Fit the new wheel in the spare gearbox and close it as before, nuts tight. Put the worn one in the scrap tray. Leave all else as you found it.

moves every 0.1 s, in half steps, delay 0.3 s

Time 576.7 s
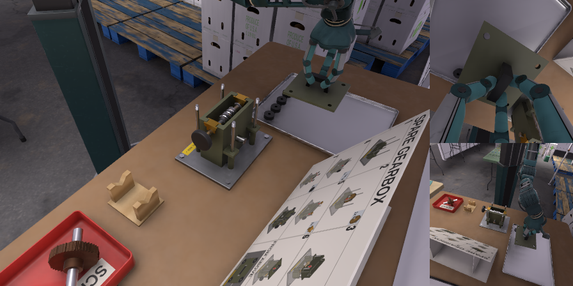C545 R567599413500600500444500417020t500483655i517510657m484509658e501547433

R467476487498528502500
R461478485498530504500
R459478483498530504500
R459478483496530502500
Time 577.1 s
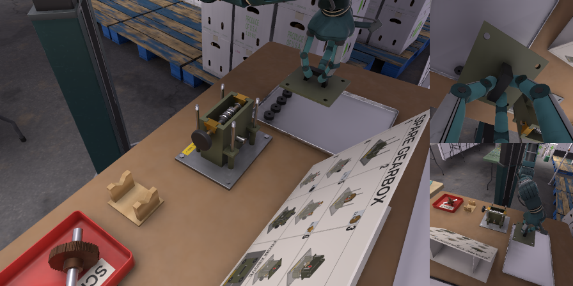C545 R562594410499600499432498427020t500483655i517510657m484509658e497551433

R459480483496530502500
R461482485498530504500
R463484485498532504500
R463488483498532502500
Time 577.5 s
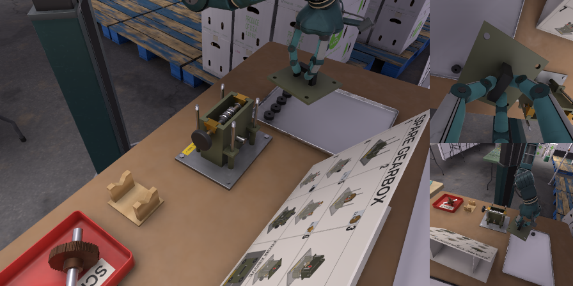C545 R553590406496600498417495444020t500483655i517510657m484509658e491556434

R463490485500530500500
R461494487500530500500
R461496487500530500500
R463496487500530500500
